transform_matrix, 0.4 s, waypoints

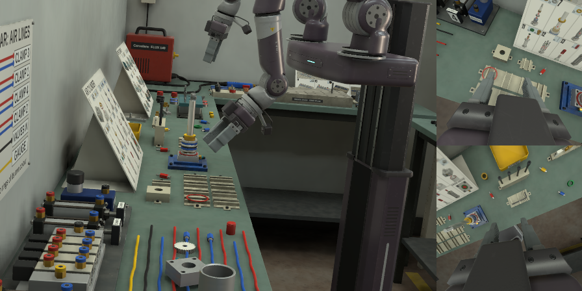R 337 -328 313, 23 -12 -97, -45 -89 0, 50. L 453 175 145, 68 -4 -73, -5 -100 1, 63. Base. Camera 951 1854 543, -29 -93 -22, -96 27 9
right matrix: 0.864 -0.448 0.228 0.337 -0.432 -0.894 -0.116 -0.328 0.256 0.002 -0.967 0.313; gripper: 0.050
left matrix: 0.733 -0.047 0.679 0.453 -0.028 -0.999 -0.038 0.175 0.680 0.009 -0.733 0.145; gripper: 0.063
base: 0.000 0.000 0.000

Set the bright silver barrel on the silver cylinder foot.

right matrix: 0.864 -0.448 0.228 0.336 -0.432 -0.894 -0.117 -0.328 0.257 0.003 -0.966 0.313
left matrix: 0.697 0.309 0.647 0.476 0.229 -0.951 0.208 0.329 0.680 0.003 -0.733 0.153; gripper: 0.069
